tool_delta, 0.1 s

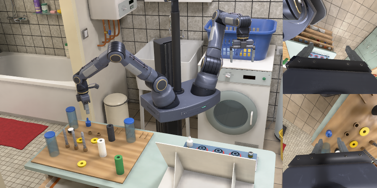R -417 1000 1728, 1 100 0, 38 0 -92, 49. L 537 771 1797, -2 98 -20, 99 0 -12, 110. Base. Camera 1125, -4 47 88, 100 8 0

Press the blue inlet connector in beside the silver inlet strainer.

R495492529500499501500 L500500500 B500500500
